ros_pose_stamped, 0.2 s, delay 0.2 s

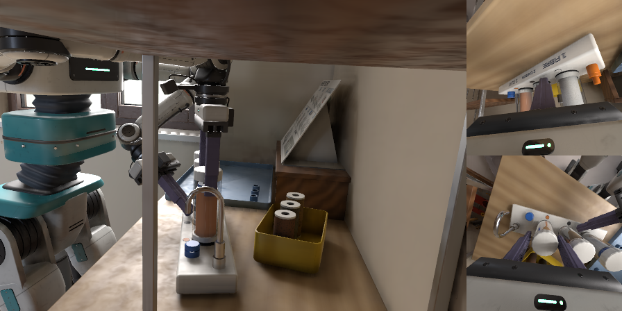R 499 -146 166, 0 0 -100, -45 89 0, 69. L 416 -32 57, 76 -24 -61, 30 95 0, 0. Base. Camera 707 -806 381, -23 95 -21, 97 24 5
right_pose: {position: {x: 0.4986, y: -0.1457, z: 0.1657}, orientation: {x: 0.234, y: -0.972, z: 0.000, w: 0.001}}
right_gripper: {position: 0.0688}
left_pose: {position: {x: 0.4160, y: -0.0318, z: 0.0568}, orientation: {x: 0.135, y: 0.886, z: -0.069, w: 0.438}}
left_gripper: {position: 0.0000}
base: {forward: 0.0000, left: 0.0000, turn_left: 0.000}

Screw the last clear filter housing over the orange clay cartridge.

right_pose: {position: {x: 0.4994, y: -0.1455, z: 0.1655}, orientation: {x: 0.594, y: -0.805, z: 0.000, w: 0.001}}
left_pose: {position: {x: 0.4160, y: -0.0308, z: 0.0541}, orientation: {x: 0.135, y: 0.888, z: -0.068, w: 0.434}}
